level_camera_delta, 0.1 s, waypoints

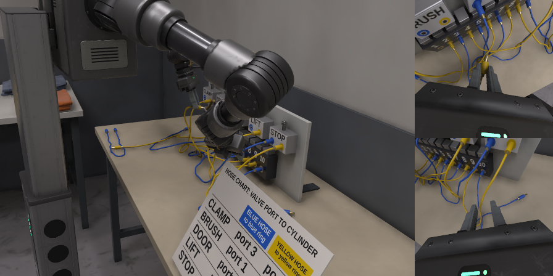R 98 493 1097, 35 71 61, 87 0 -49, 30. L -31 455 1486, 33 94 -10, -28 0 -96, 14. Base. Camera 687, 1 37 93, 100 -3 0

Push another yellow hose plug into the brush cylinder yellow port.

R500500500 L523495526500465501487 B500500500
